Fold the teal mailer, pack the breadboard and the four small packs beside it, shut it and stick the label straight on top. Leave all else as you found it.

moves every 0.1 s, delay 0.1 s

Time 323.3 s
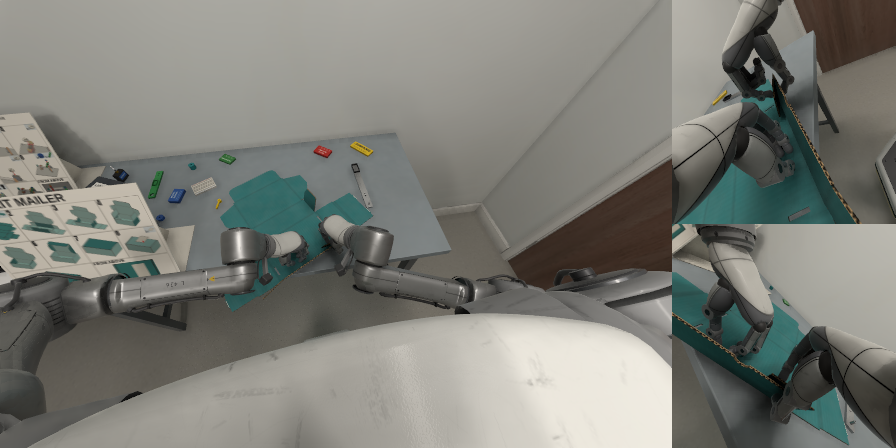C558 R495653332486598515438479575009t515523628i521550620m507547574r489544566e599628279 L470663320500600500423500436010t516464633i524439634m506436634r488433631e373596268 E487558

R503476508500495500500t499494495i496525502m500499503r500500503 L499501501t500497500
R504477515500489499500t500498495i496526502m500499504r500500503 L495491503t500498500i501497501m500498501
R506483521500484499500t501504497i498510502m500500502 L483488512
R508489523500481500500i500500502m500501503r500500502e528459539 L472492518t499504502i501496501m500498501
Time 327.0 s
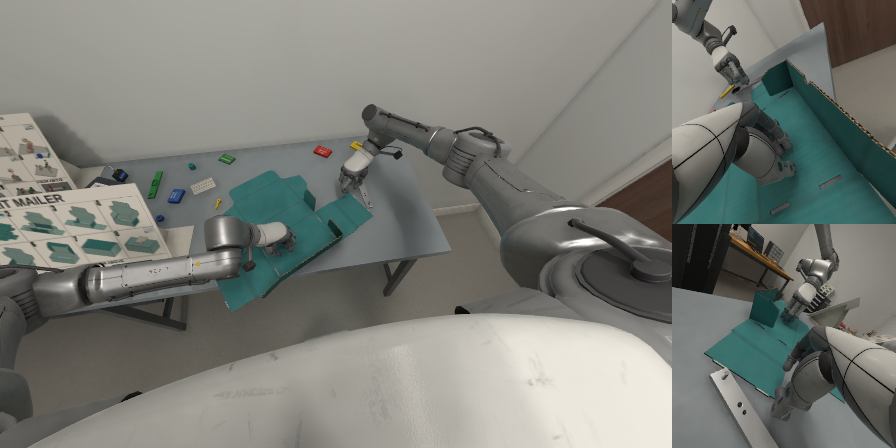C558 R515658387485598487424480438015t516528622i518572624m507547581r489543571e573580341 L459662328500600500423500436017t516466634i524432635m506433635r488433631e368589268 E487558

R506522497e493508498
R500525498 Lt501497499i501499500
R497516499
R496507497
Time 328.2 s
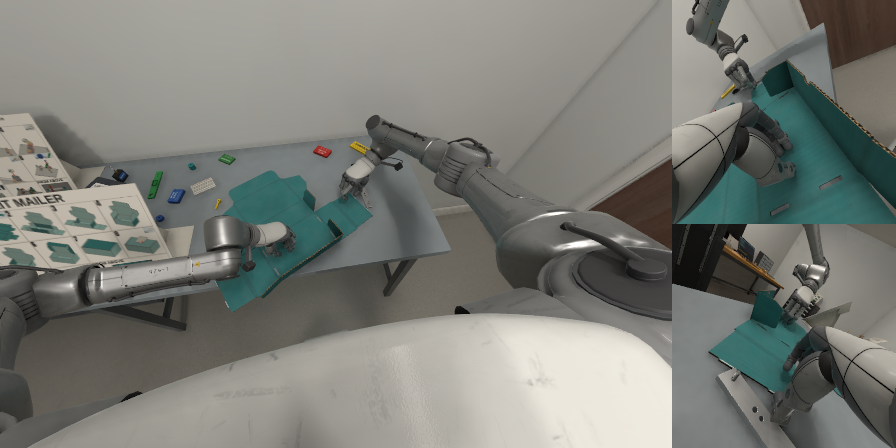C558 R514664383475595480425468442020t515523624i518572624m507547581r489543571e570585340 L458662328500600500424500436017t516467634i525433635m506433635r488433631e367589267 E487558

R496492496t502511497 Lt501495500
R495488495500500499500t503513497 Li501498501
R492486493502500497500t503514496 Lt501494500
R489485491504499495500t503515496e519488501
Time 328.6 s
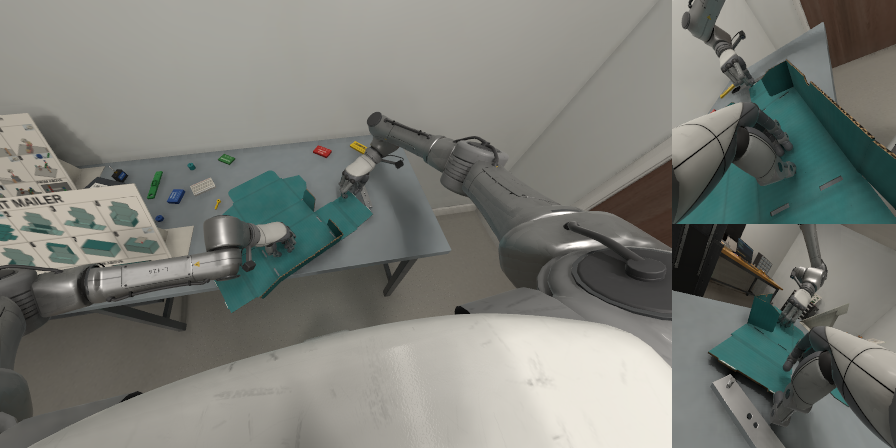C558 R513660383476595481424469442021t515523623i518572624m507547581r489543571e573585339 L458662328500600500424500436017t516467635i525434636m506433635r488433631e367589267 E487558

R486484489505499494500t503516496 Lt501494499
R483484486503500495500t503518496
R480486484501500498500t503518497
R481495484t503519497
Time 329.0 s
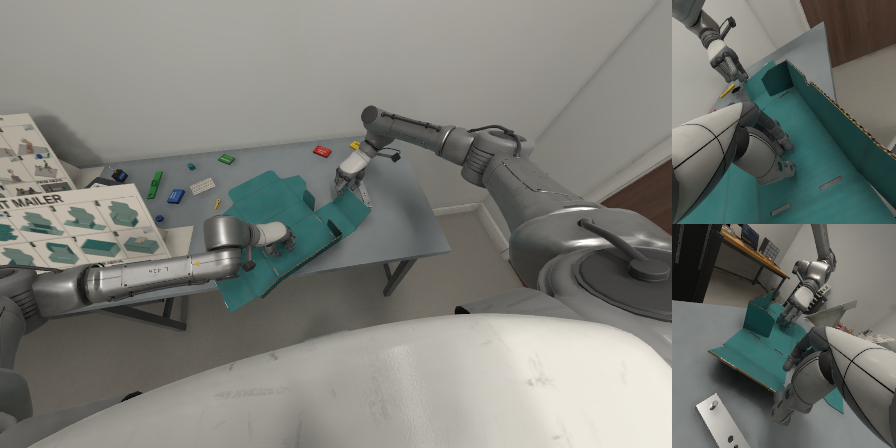C558 R509652380484598488422480441019t515524621i518572624m507547581r489543571e582578340 L458662328500600500424500435017t516467635i525434636m506433635r488433631e367589267 E487558

R484507486497499503500t503513499i500499500
R488514488t499499503i500496500 Li500497500
R493518491497500502500t498496504i500495498m500500499r500500499 Lt501494498
R498519494t498497505i502488496m500500497r500500497
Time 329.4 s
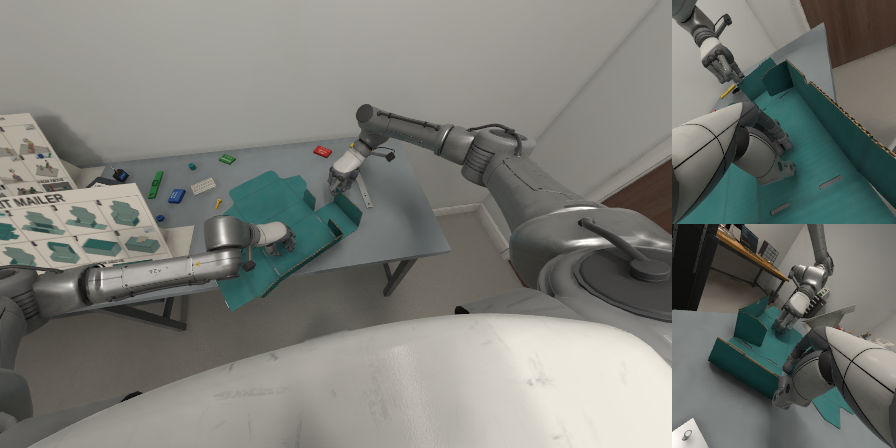C558 R504650378482597486423478440000t519542616i518570624m507547581r489543571e582578341 L458662328500600500424500436016t516465634i525432636m506433635r488433631e367589268 E487558

R501520495t499503503i504482492m500500496r500500497
R502519495t498500504i503485494m500500496r500500497 Li500500501
R500505500500500501500t500508498m500500497r500500497
Rt501513496i501492498m500500497r500500497
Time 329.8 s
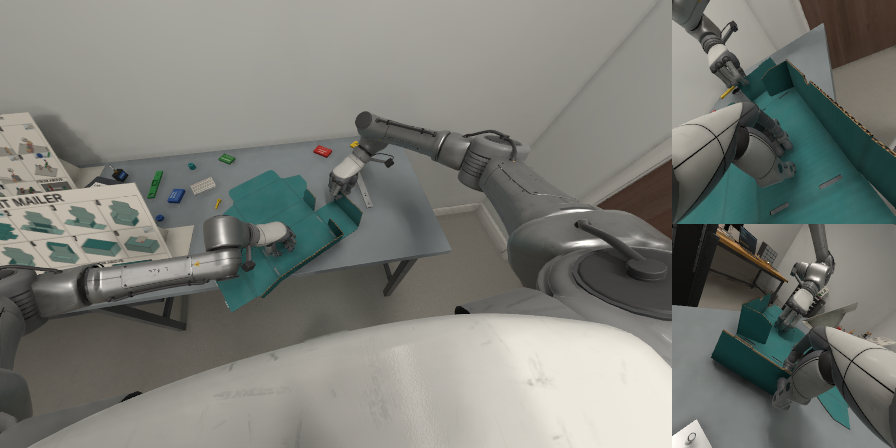C558 R504654376482597485423477441000t518540620i521556618m507547575r489544568e581581339 L458662328501600500423501436017t516467634i525433635m506434635r488433631e367589267 E487558

R499503498t501514495i501491497m500500497r500500497
R499502498t501515495i501490496m500500497r500501497 Lt501493499
R500501499t501516494i500489495m500501498
R499495498t502517493i501488494m500501498r500501498
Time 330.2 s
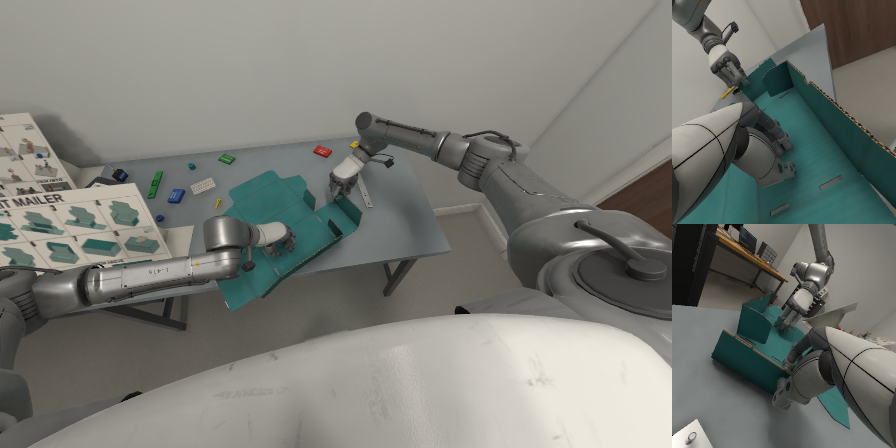C558 R504655376482597485423476441000t518541620i521555620m507547571r489544563e581581339 L458662328501600500423501436017t516467634i525433635m506434635r488433631e367589267 E487558

R498487497500500499500t502519492i502487493r500501498
R494479494502500498500t502521491i502486492m500501499e508484504
R488473490503499496500t502522490i503485491m500501499r500501499 Lt501492499
R483471486504499495500t502523489
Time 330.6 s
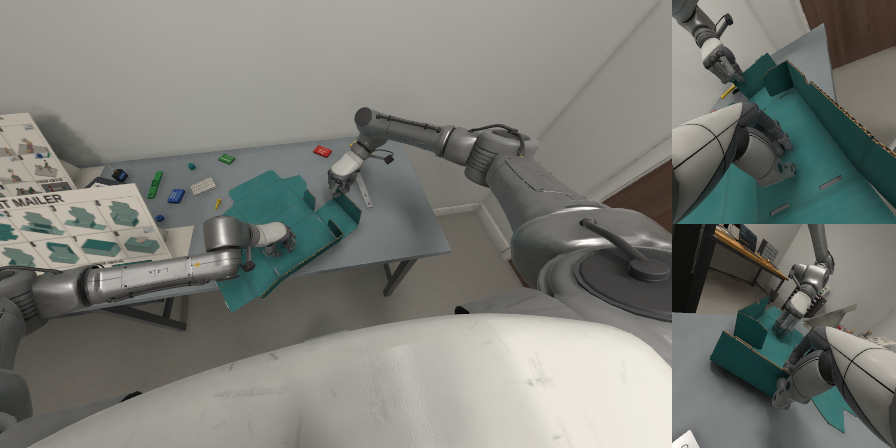C558 R503649374484598487422480441000t518541622i521555621m507548569r489545561e584578339 L458663328501600500423501436017t516467634i525433635m506434635r488433631e367589267 E487558

R478473482505500494500t503523489i503484490m500500499
R475478480505500494500t503523489r500501499 Lt501492499i500499500
R473482478504499494500t503523489
R472488478504499494500t503523489i504483489
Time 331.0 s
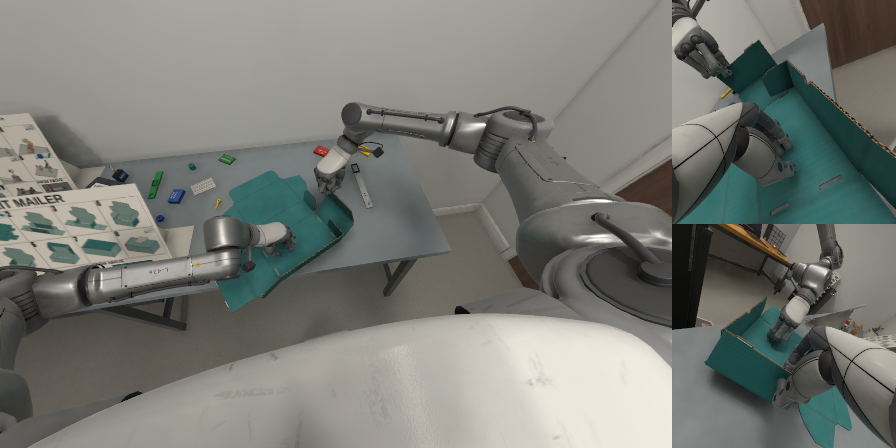C558 R494639368494600495421492439000t518540622i520556622m507549568r489547560e585569342 L458663328500600500423500436017t516466634i525433635m506434635r488433631e367589267 E487558

R473494479504499495500t503523489i504482488e484490508
R479497484502500497500t503523490 Li499500500
Rt502522491i504482488
R506501504498500502500t501511496i502491495
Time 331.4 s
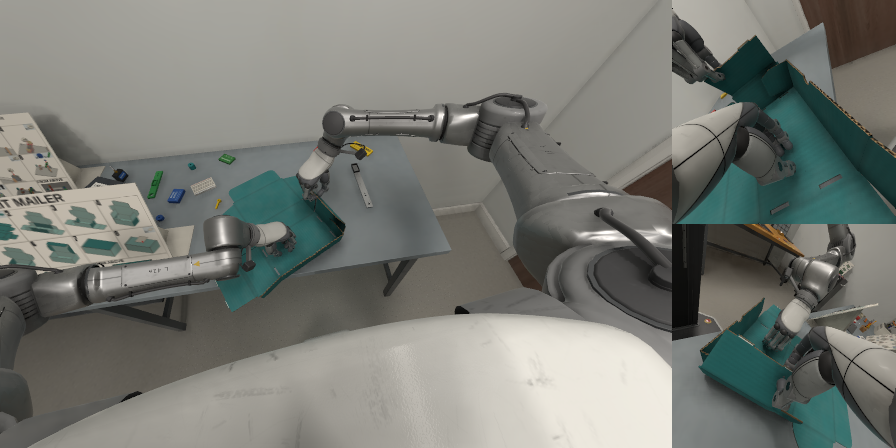C558 R485635361501600500421501439000t518540621i520557623m507549568r489547560e580564345 L458662328500600500423500436016t516465634i525432635m506434635r488433631e368589268 E487558

R520501516496499505500t500499500i500499500 Li500501500
R526502521495499506500i499500500
R524503519495500506500t500501500i499500500
R522502517496500505500t500501500 Lt501494499i500501500
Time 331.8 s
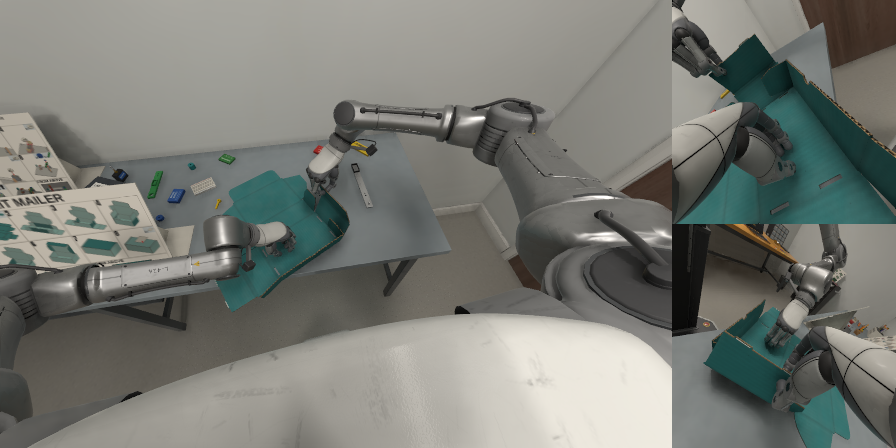C558 R493636367495600495421493439000t518538622i520557623m507549568r489547560e584566344 L458662328500600500423500436016t516465634i525432635m506434635r488433631e367588268 E487558

R522502517497500504500
R524498519498500502500t500496500i500504500e505498499 Li500502500
R528493522t499492500i499509500m500500502r500499503e505493500
R522491518t498489500i498513500m500497505r500499505e503493501
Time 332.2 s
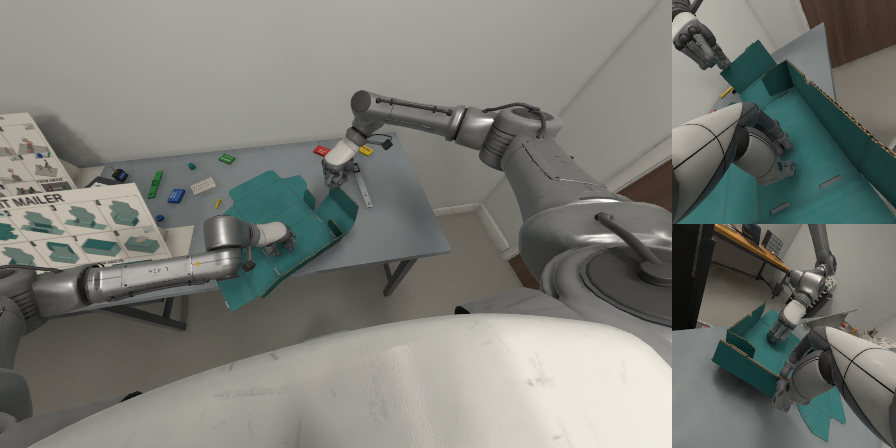C558 R502635374490599491422487439001t517537622i519560623m507549568r489547560e587568342 L458662328500600500423500436016t516465634i525433635m506434635r488433631e367589267 E487558

R511496509i499511500m500498508r500499506 Lt501494499
Rt499497500m500499508r500499506
Ri500502501m500501506r500499505
Rr500498504 L499501498t501494499
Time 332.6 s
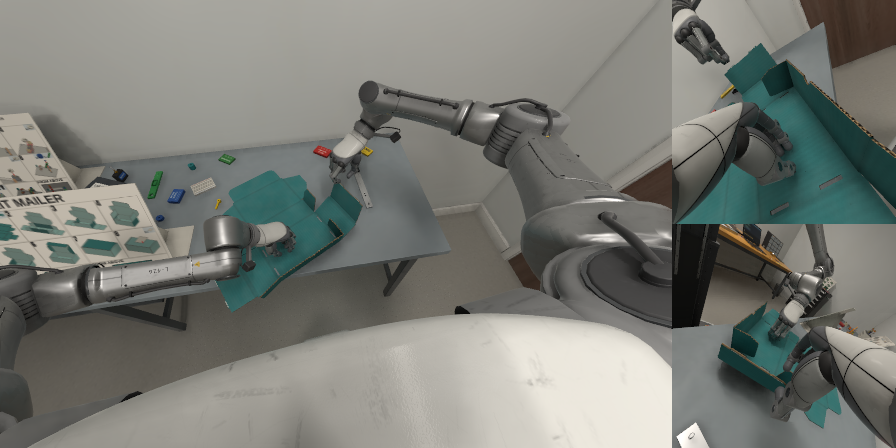C558 R507634378490599491422487439015t516528622i518572623m507546577r489545568e589566342 L458662328500600500424500436016t516466634i525433636m506434635r488433631e367589267 E487558

Rt500501500m500501502 L499480499
Rm500500501 L501472499t500501500
L501481497t499504500i500499500
L501494497t499505500
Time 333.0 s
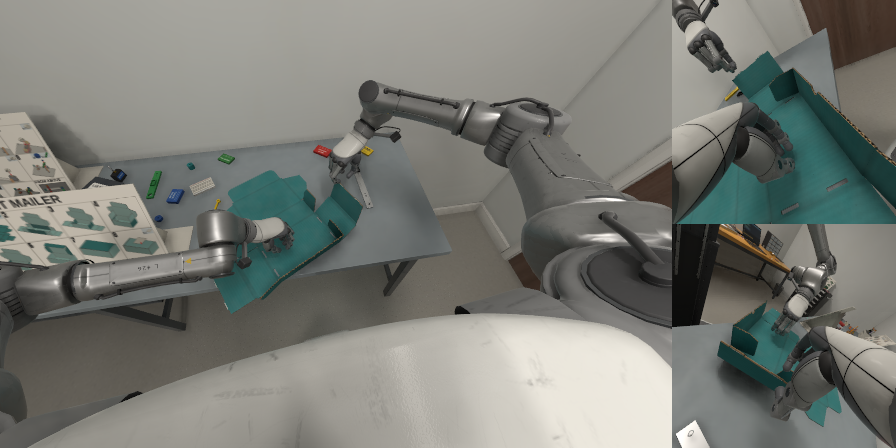C558 R507634377490599491422487439015t516529622i518572624m507547580r489543571e589566340 L458655326500600500424500435012t517462634i525434635m506434635r488433631e366585266 E487558

hold
hold
hold
hold
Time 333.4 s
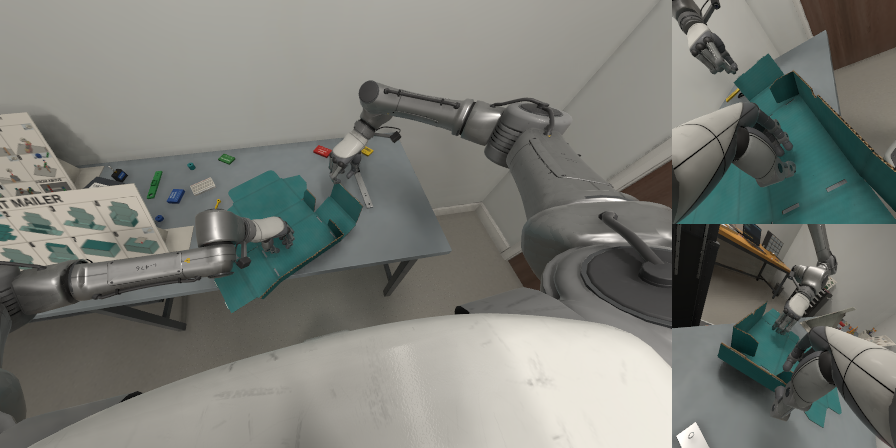C558 R507634377490599491422487439015t516529622i518572624m507547580r489543571e590566341 L458655327500600500424501435016t516466634i525433635m506434635r488433631e365585266 E487558

R500499497 L500500500
hold
hold
hold
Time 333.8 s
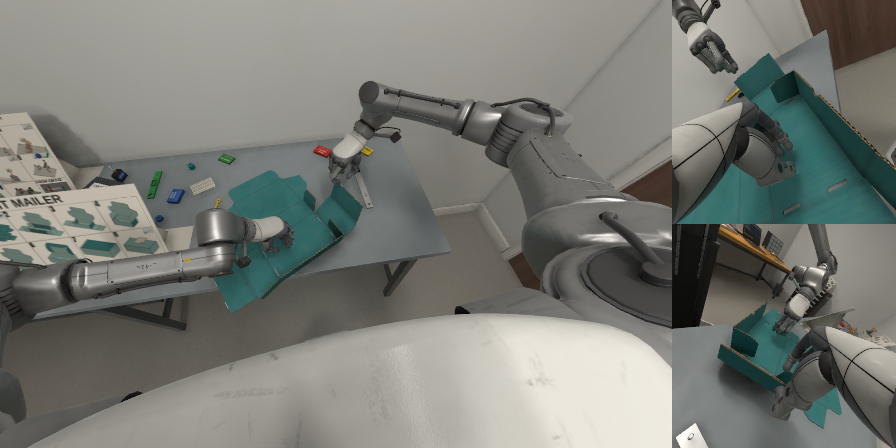C558 R507634376490599491422487439015t516529622i518572624m507547580r489543571e590566341 L458655327500600500424501436016t516466634i525433635m506434635r488433631e366585267 E487558

hold
Lt499506502i500492502m500504497r500501499
Lt497519503i498477503m499516482r500513490
Lt495533501i494464500m500521463r500526469
Lt494535498i494467497m501512456r500521454
Lt496525496i494479496m501502468r501508461
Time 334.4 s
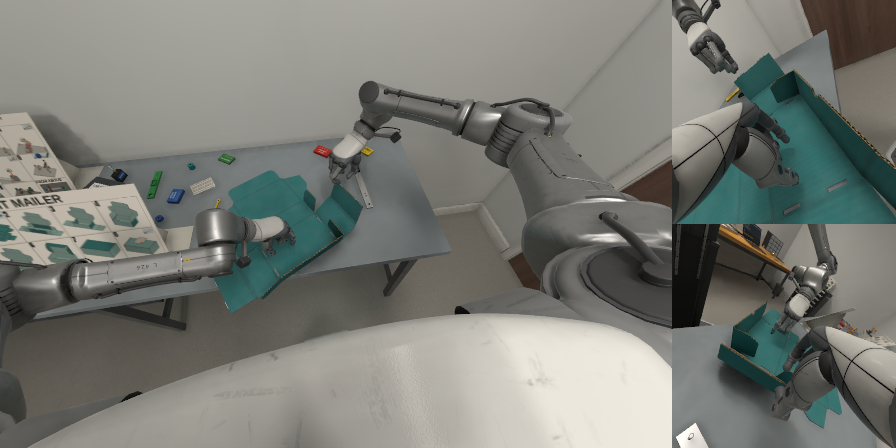C558 R507634376490599491422487439015t516529622i518572624m507547580r489543571e590566340 L458655327500600500424501435039t512485637i522408638m505451613r488449616e366585267 E487558

Lr501498477
Lm500499495r501499489
Lr500500494
R496499499i500501500 L501499499500499500500t501496501i500502501r500500497
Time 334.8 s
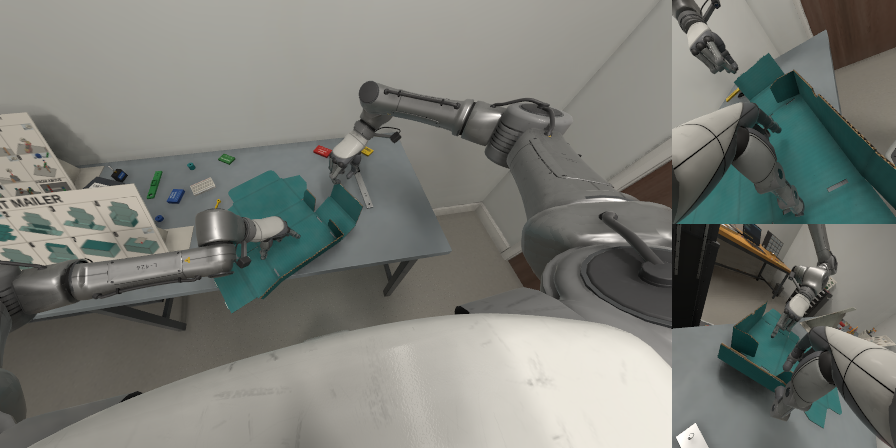C558 R507634376490599491422487439015t516529622i518572624m507547580r489543571e590566340 L458655327500600500424501435073t509510633i517388634m506453581r489457574e366585266 E487558

R479497498501502498500 L502493497501496500500t500496501i500501500
R462498496503504496500t500499501 L502488495502492500500t500490502i500507502m500500499r500499499e500506494
R455506495504504495500 L501486494502490500500t500498500i499504501m500501500r500499500
R457515496504504495500t500499500i499500500e465505508 L502486494502490499500t501497499i500506500
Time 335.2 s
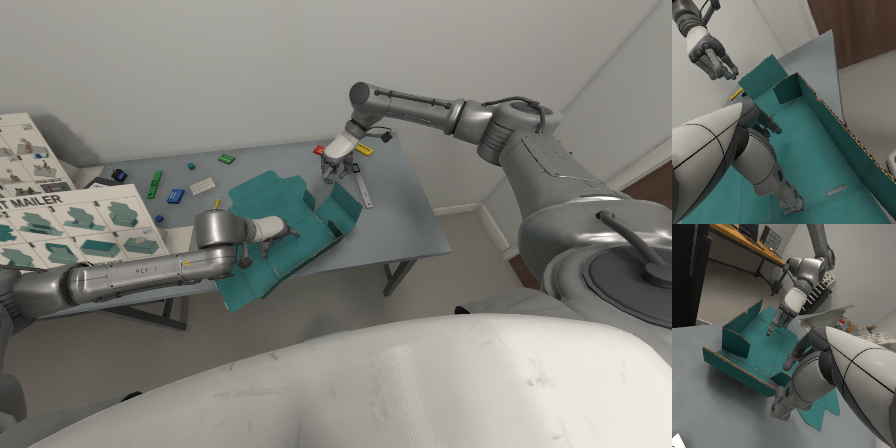C558 R498634376493599493420490442015t516529622i518573624m507547580r489543571e584566342 L459652326500600502428501431067t509505634i516391635m507453580r489457571e365586265 E487558

R460524497504504496500e463509506 L504486495502490499500t501496499i500507499r500500501
R466528498504504497500 L504487495502491500500t501492500i500508500
R476530497503503498500 L504489495502491500500t501495500i500504500m500499500
R487530498502502499500 L504490494501490500500t501495500i500505499
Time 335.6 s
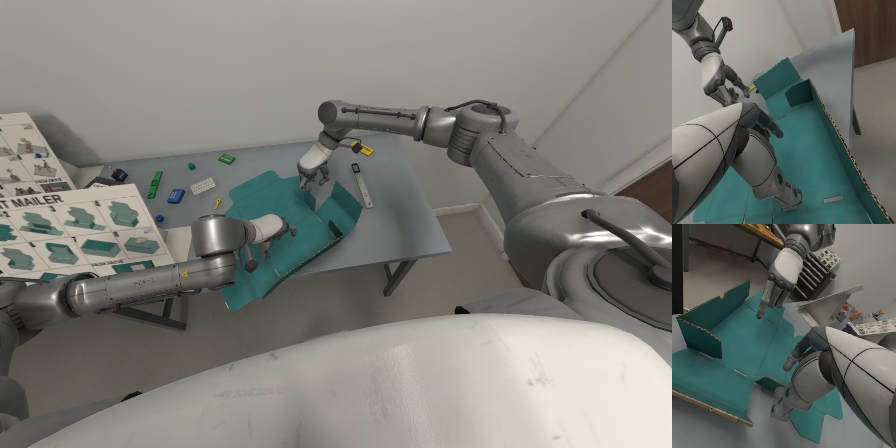C558 R482643375499600497416498446016t516528622i517573624m507547580r489543571e571569345 L460647325501600504438504421055t511498634i516401635m507454580r489456572e367590262 E487558

R495529498 L505492493502488500500t501495499
R500526499 L505494492502487500500t501495498i500505497
R501515499501500500500 L505495492502486500500t501494495i500506495
L506496492503485500500t501496495i500505495
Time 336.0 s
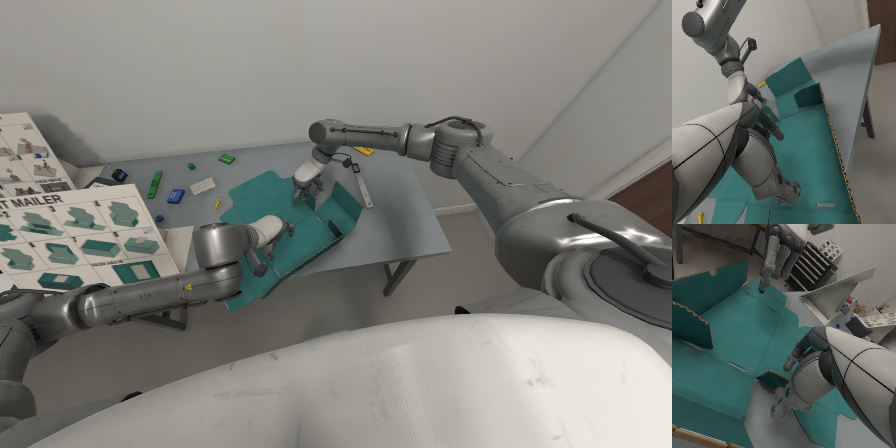C558 R478655375500600499415500447016t516528622i517573624m507547580r489543571e564576343 L462644322501600507453506412045t512491633i516407634m507453580r489456572e369597258 E487558

R501499499 L506498491503484500500t501496495i500504495e519525496
L507499489503483500500t501496495i500504495e521526496
L507500489503482500500t501496495i500504495e525527495
L507501489503481500500t501497496i500504497e528528494
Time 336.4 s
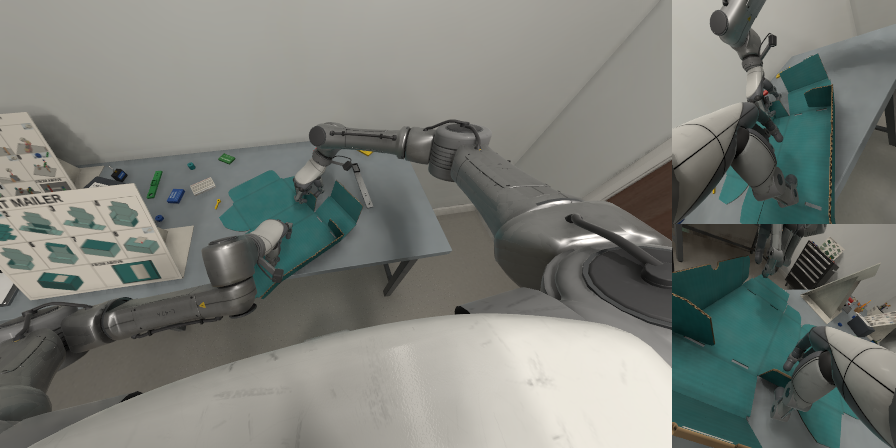C558 R479656375500600499415500447016t516528622i517573624m507547580r489543571e564577343 L464642319500599511475510404035t514485626i516415627m507453580r489456572e377607256 E487558

L507502490503481501500t501498498e529527495
L507502490503482501500t500498500i500503500
L507502490503483500500t500497500
L507502490503483500500i501504500
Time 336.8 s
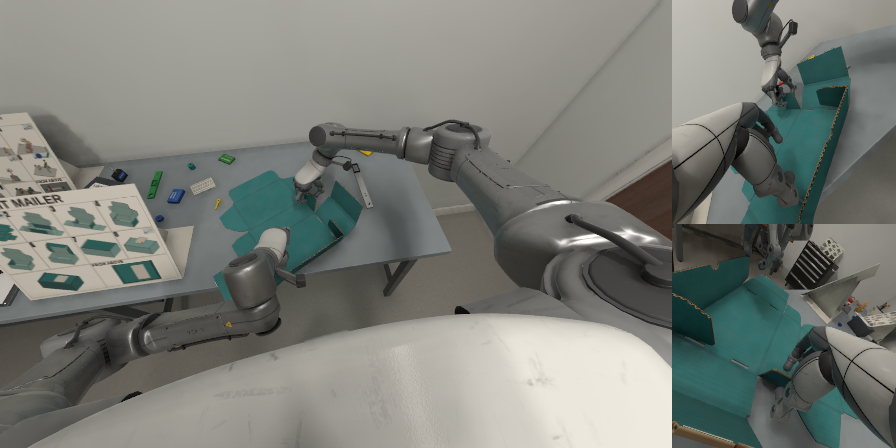C558 R479657375500600499415500447016t516528622i517573624m507547580r489543571e564577343 L466643315497599515502515401030t514482622i516419624m507453580r489456572e388619252 E487558

L507502490503483500500t500496500
L507502490503482501500i500504500e537524488
L507504489502481500500e545527477
L507506489502482500500t500497500i500503500e547526470
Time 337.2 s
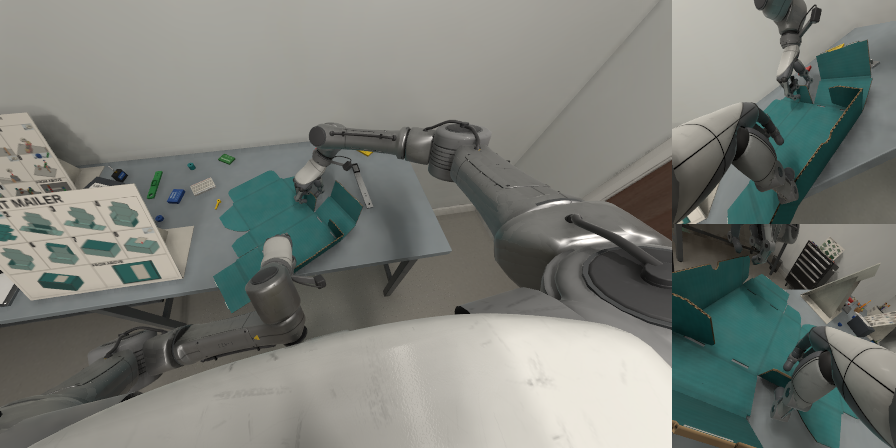C558 R478657375500600499415500447016t516528622i517573624m507547580r489543571e564577343 L468643311494598518527519406023t515478623i517423624m507453580r489456572e402629248 E487558

L505510491502487501500t500498499i500502499r500500499e535518474
L503515495502492501500t500494499i501507498m500500498r500500498e521511478
L501523498t500497500i500501500m500501500r500501500e514508473
L501526499t500498500i500502500e512507470
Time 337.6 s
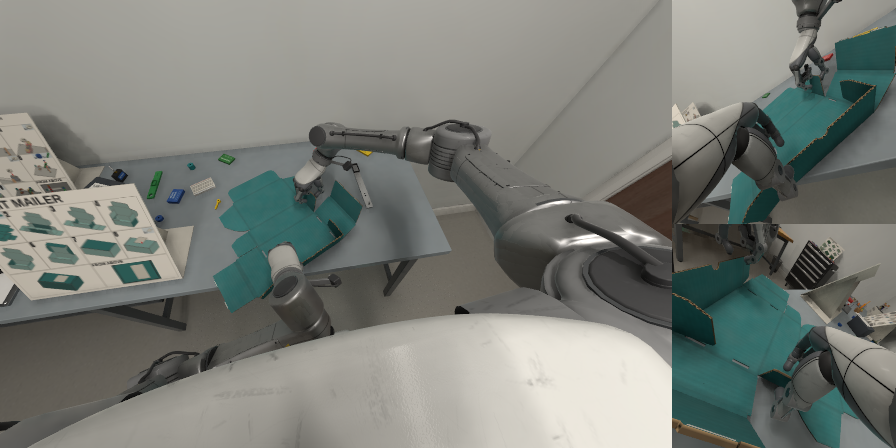C558 R478656375500600499415500447016t516528622i517573624m507547580r489543571e563577343 L470647309491598519545521413018t516474622i518427623m507453580r489456571e416637237 E487558

L500518498500500500500i500498501m500500501r500500501e507503480
hold
R500499499
Rt500502500i500497500 Lt500498500i500502500
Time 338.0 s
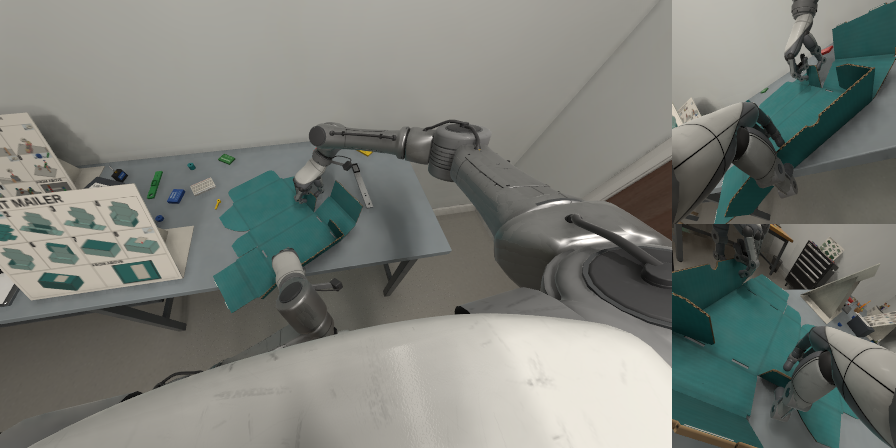C558 R478656375500600499415500447016t516528622i517573624m507547580r489543571e564577343 L470655308490598518546521414016t516472622i518427624m507453580r489457572e420639228 E487558

Rt501505500i501495500 Lt501495500i500505500
hold
Ri500497499 Lt500499500i500501500
Rt500507498i501492497m500500498r500500498 Lt500496499i501505498m500500499r500500499
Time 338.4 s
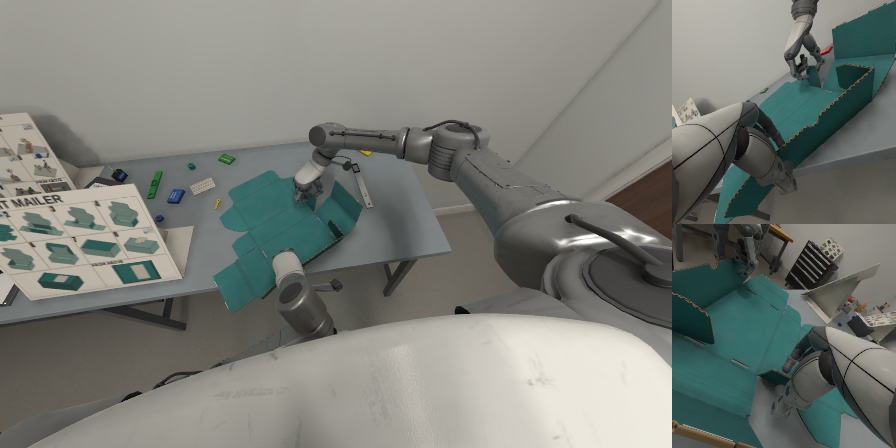C558 R478657375500600499415500447010t517532622i518569624m507547580r489543571e564577343 L470655308490598519546521414010t517468622i518431624m507453580r489457572e420639228 E487558

Rt500501500i500498500m500500501r500500501 Lt500499500i500501500m500499500r500500499
Rt500500501m500500501r500500501 Lt500497499i500503499
Rt500502501i500499501 Lt501490497i502510496m500500498r500500498
Rt500502500i500499500 Lt500498501i500503501m500500501r500500501
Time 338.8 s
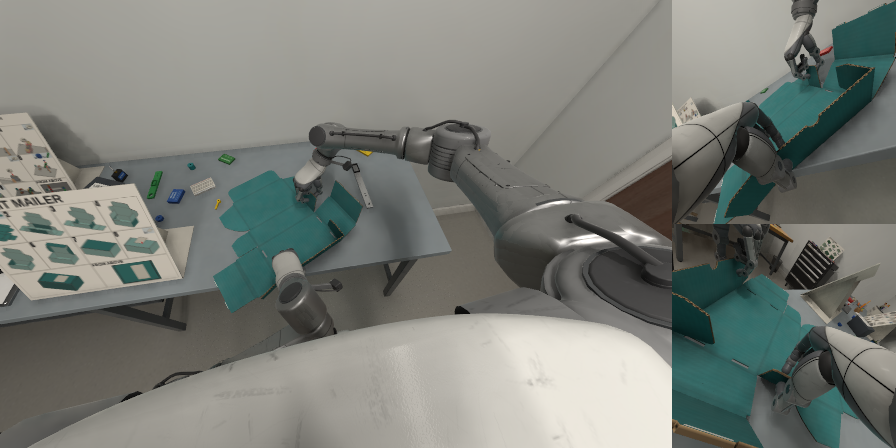C558 R478657375500600499415500447006t517534622i518566623m507547580r489543571e564577343 L470655308490598519546521414008t517466622i518433623m507453580r489457571e419639228 E487558

Rt500506498i501494498m500500499r500500499 Lt500498502i500501502m500500501
Rt500502500i500499500m500501500r500501500 Lt500499500i500501500m500500501r500500501
Rt500503499i500498499r500500499 Lt501487496i502513494m500500497r500500497
Rt500507498i501493497m500500498r500500498 Lt502485494i503515492
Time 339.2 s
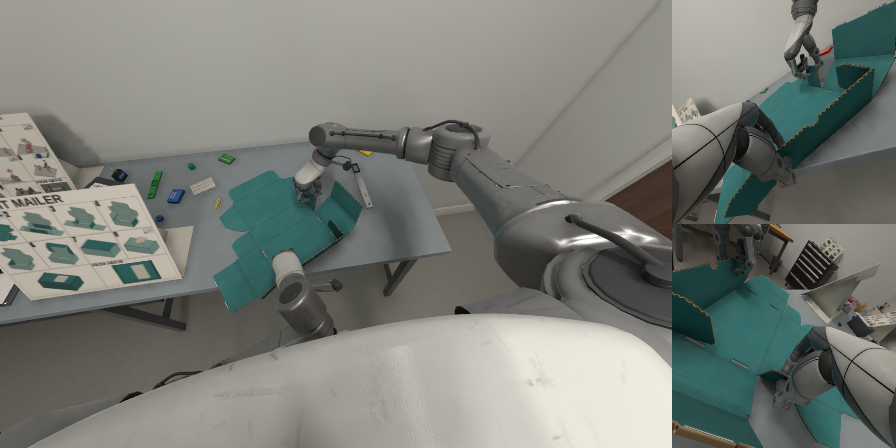C558 R478657375500600499415500447000t518539622i519563623m507547579r489544571e564577343 L470655308490598519546521414000t518462622i519437623m507453580r489457571e419639228 E487558

Rt501512496i502488495m500500496r500500497 Lt499501501i499497502m500500501r500500501
Rt501512496r500500497 Lt500498500i500499502
Rt501518492i502488493m500500497r500500497 Lt501489496i501508496m500500499r500500499
Rt502520490i503485490m500500497r500500497 Lt502480491i503518490m500500497r500500497
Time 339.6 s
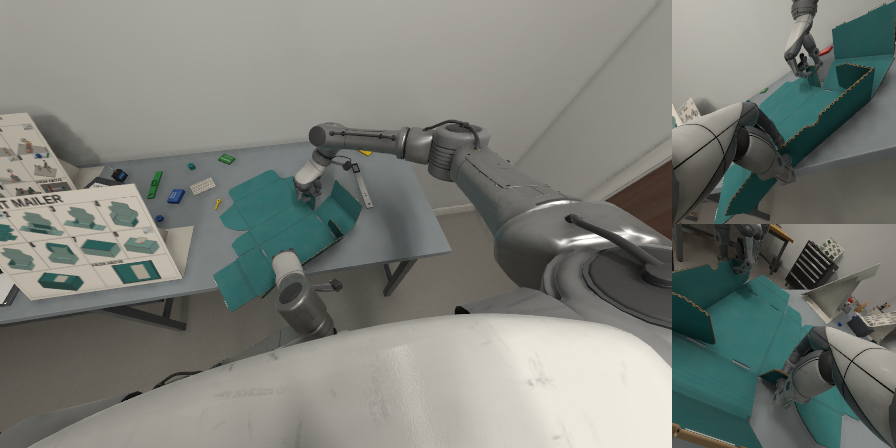C558 R478656375500600499415500447000t518541621i520557621m507548576r489544568e563577343 L470655308490598519546521414000t518459622i520441622m507453579r489457571e420639228 E487558

Rt502522490i502483489m500500497r500500497 Lt502479490i503518489m500500497r500500497
Rt502521491i501483490m500500497r500501497 Lt502478489i503519488m500500497r500500497
Rt502520491m500500497r500501497 Lt502478489m500500497r500500497
R502500500t502520490i503482489m500500497r500501497 L501499499t502478489m500500497r500500497
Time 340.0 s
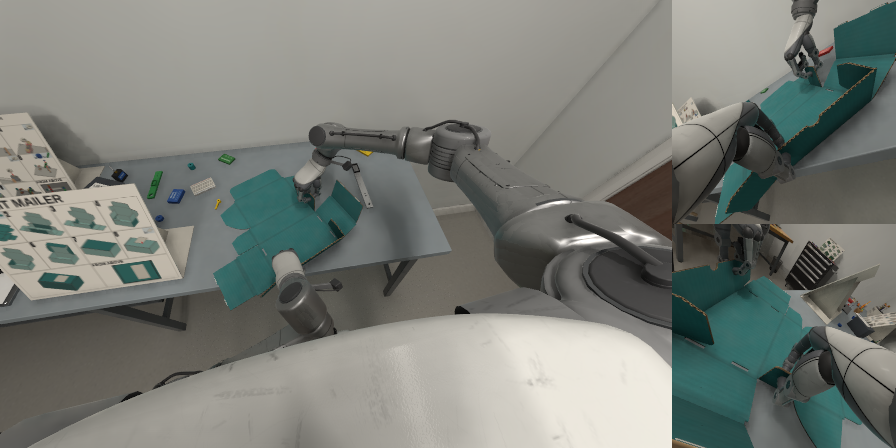C558 R478656375500600499415500447000t519543621i521557621m507548572r489544564e564577343 L470655309490598519546521414000t518457622i520443622m507453575r489457567e420639228 E487558

R507500502500502500500t502520490m500500497r500501498 L503499501500502500500t502479489m500500497r500499497
R514500503500504500500t502520490m500501497e511497500 L505499503500504500500t502479489m500500497r500499497
R521500503501506500500t502520490r500502499 L508499504500506500500t502479489m500500497r500499497
R527500504501507499500t502520490 L510499505500507500500t502479489m500500497r500499498
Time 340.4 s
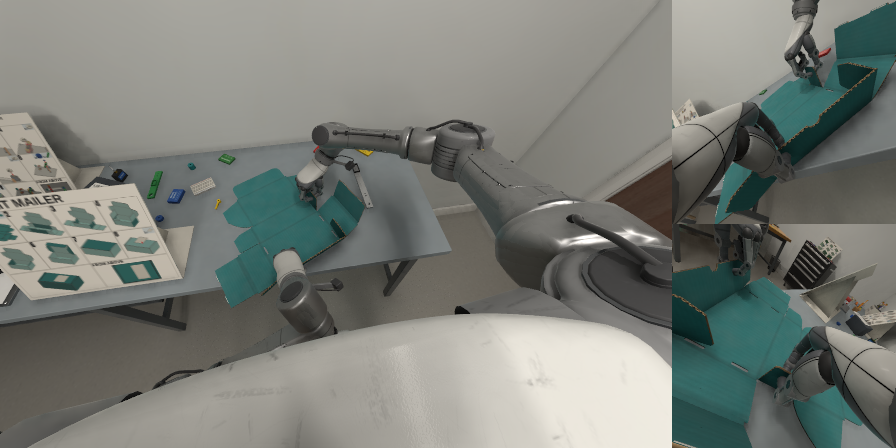C558 R481656375500600499414499449000t519543621i520557621m507548568r489545561e566577343 L471655309491598519544521413000t518457622i520442622m507452571r489456563e420639229 E487558

R531500504500509499500t502520491 L511499506500509500500t502479489m500499498r500499499
R533501504500509500500t502520491 L511499508500509500500t502479489m500499498r500498499
R533501504500509500500t502520491i504481488 L512499509500509500500t502479489
R533501504500509500500t502519491e528495493 L512499509500509500500t502479489
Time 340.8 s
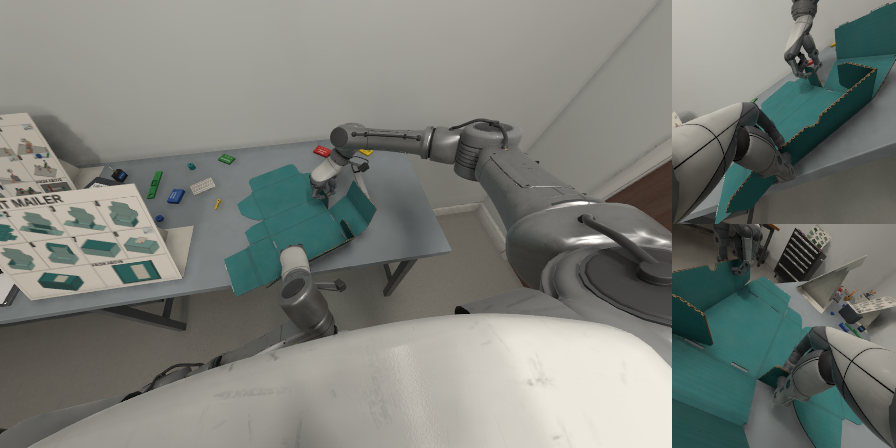C558 R492656377500600499409500459000t519544621i520557622m507549567r489547560e579575341 L476655313493598520534522409000t519457622i520442622m507452568r489454561e419638233 E487558

R531501503500509500500t502519491 L511499508500509500500t502479489
R528501502500508499500t502519490 L510499507500508500500t502479489
R523501501500506499500t502519490 L508499506500507500500t502479489
R517501501500504499500t502519491 L506499504500505500500t502479489
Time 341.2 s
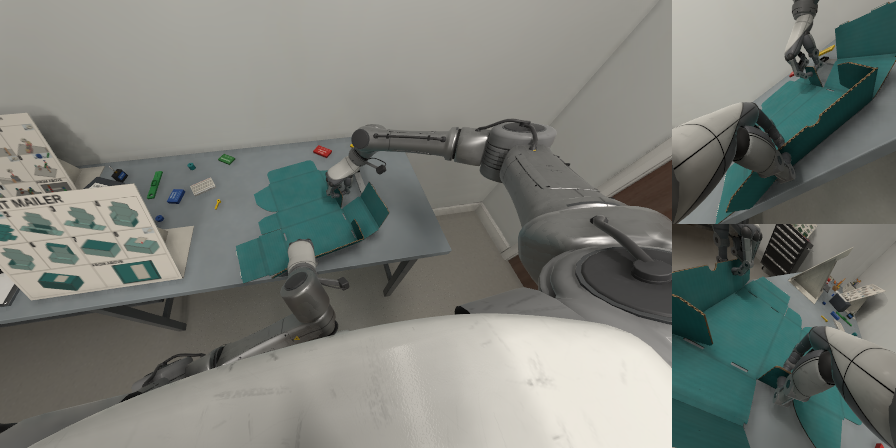C558 R505656379500600499404499471000t519544621i520557622m507549567r489547560e590573338 L480655317495598521523522405000t519457622i520442622m507451568r489453560e418637237 E487558

R509501500t502519491 L502499501499503499500t502479489
Rt502519491 Lt502479489e496498505
Rt502519490i504481487 L499499499500501500500t502479489
Rt502519491 Lt502479489
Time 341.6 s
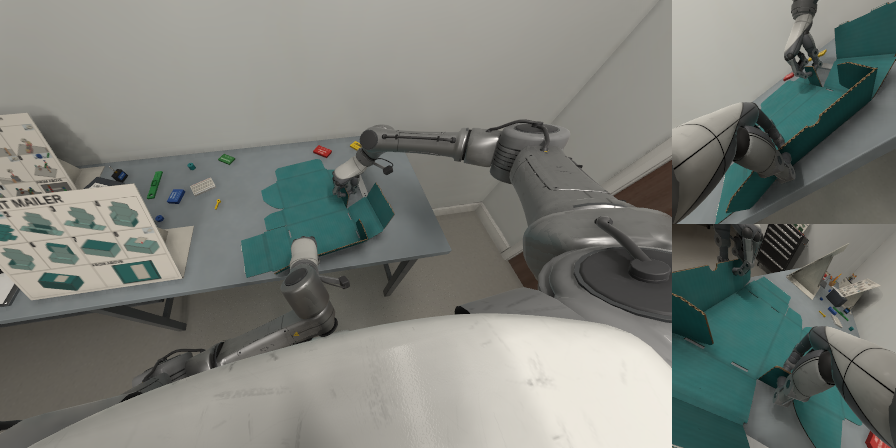C558 R509656379500600499403500474000t519543621i520557622m507549567r489547560e593573337 L482655318496598521519521404000t519457622i520442622m507451568r489453560e417637239 E487558

Rt502519491 L500499499t502479489
Rt502519491 Lt502479489
Rt501514494i503486492 Lt501485493i502515492
Rt500504499i501496498 Lt500495498i500505498
Rt500499500i501500500 Lt500501500i499500500
Ri500501500 Li500499500
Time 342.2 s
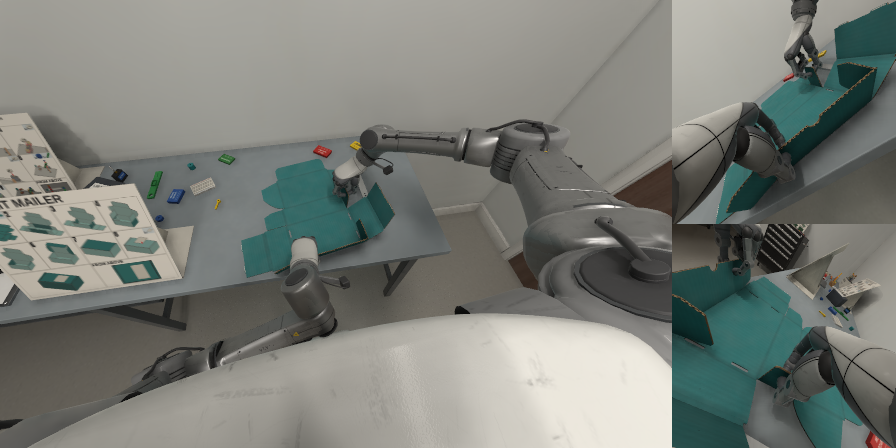C558 R509656379500600499403500474000t518543622i520557622m507549567r489547560e593573337 L482655318496598521519521404000t518457622i520442623m507451568r489453560e417636240 E487558

Rt500499500 Lt500501500
Ri499502500 Li500499500
Rt500499500 Lt500502499i500498499
hold
